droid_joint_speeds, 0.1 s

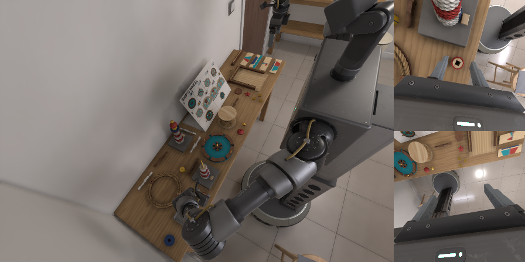R joints 157 52 -125 137 -78 41 167, 339 -347 504, 0 0 -100, 0 -100 0, 110. L joints 76 65 -126 93 -31 14 -153, 393 423 62, 0 -42 -91, -100 0 0, 51. Torso joints 879. Base. Camera 166 597 1118, 36 -41 -84, -87 -48 -14

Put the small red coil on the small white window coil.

[0.00, 0.00, 0.00, 0.00, 0.00, 0.00, 0.00, 0.00, 0.00, 0.00, 0.00, 0.00, 0.00, 0.00, 0.00, 0.53, 0.000, 0.000, 0.000, 0.00]
